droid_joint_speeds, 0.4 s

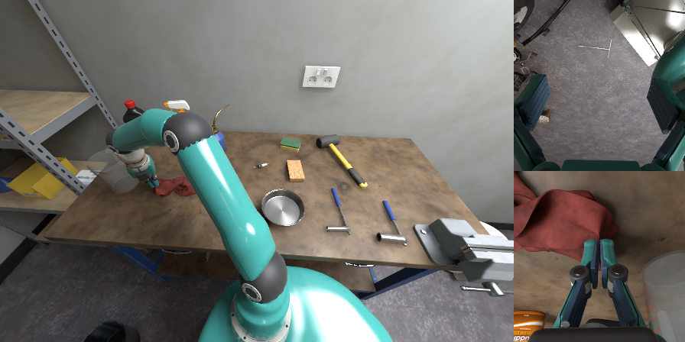R joints 26 26 83 -28 55 -134, 494 -502 50, 10 -16 -98, 87 50 0, 2. L joints -13 5 102 -20 79 -27, 400 220 197, 0 0 -100, -71 -71 0, 96. Torso joints 518. Camera 66 -79 595, 5 -68 -73, -100 -7 0

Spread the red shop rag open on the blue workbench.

[-0.11, 0.00, -0.36, 0.05, 0.51, 0.62, 1.00, 0.00, 0.00, 0.00, 0.00, 0.00, 0.00, 0.00, 0.000]
